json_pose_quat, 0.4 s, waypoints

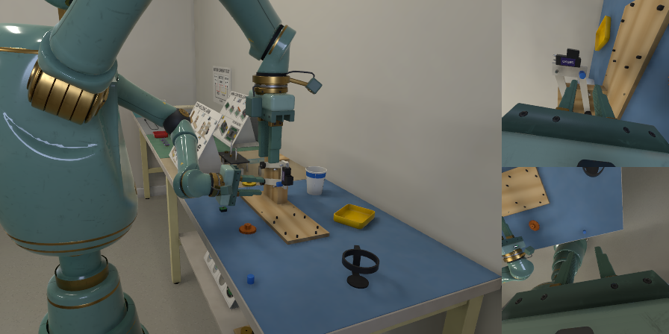R 388 -293 299, 0 0 -100, 0 -100 0, 36. L 499 6 111, 99 0 -15, -15 7 -99, 30. Base. Camera 95 -908 486, 36 88 -30, 93 -38 2
{"right": {"position": [0.388, -0.293, 0.299], "rotation": [0.001, -1.000, 0.001, -0.001], "gripper": 0.036}, "left": {"position": [0.499, 0.006, 0.111], "rotation": [0.477, -0.519, 0.553, -0.445], "gripper": 0.030}, "base": [0.000, 0.000, 0.000]}

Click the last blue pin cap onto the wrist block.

{"left": {"position": [0.490, 0.006, 0.121], "rotation": [0.447, -0.529, 0.614, -0.380], "gripper": 0.031}}
